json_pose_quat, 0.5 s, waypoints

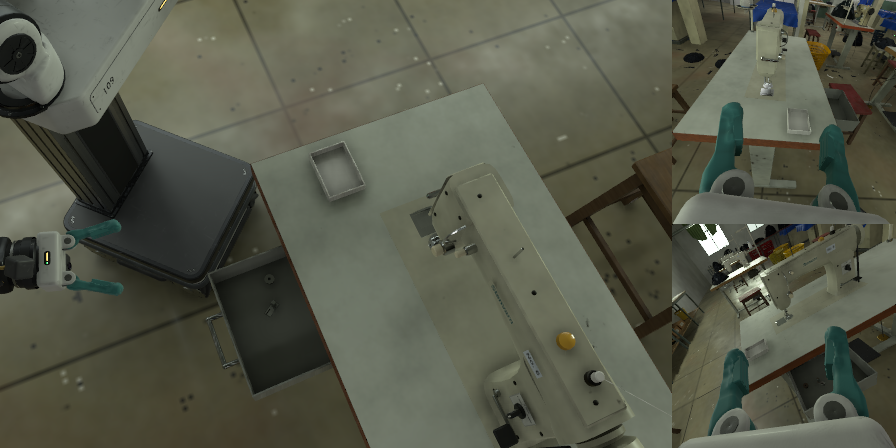R 328 -375 1067, 85 50 -16, 48 -86 -14, 72. L 395 262 1038, 68 -70 -21, -74 -66 -13, 72. Camera 672 -521 1850, -9 37 -93, 93 37 5
{"right": {"position": [0.328, -0.375, 1.067], "rotation": [0.214, -0.746, -0.149, -0.613], "gripper": 0.072}, "left": {"position": [0.395, 0.262, 1.038], "rotation": [0.206, 0.694, -0.354, 0.592], "gripper": 0.072}}

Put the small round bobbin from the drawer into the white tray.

{"right": {"position": [0.327, -0.375, 1.012]}, "left": {"position": [0.395, 0.262, 0.983]}}
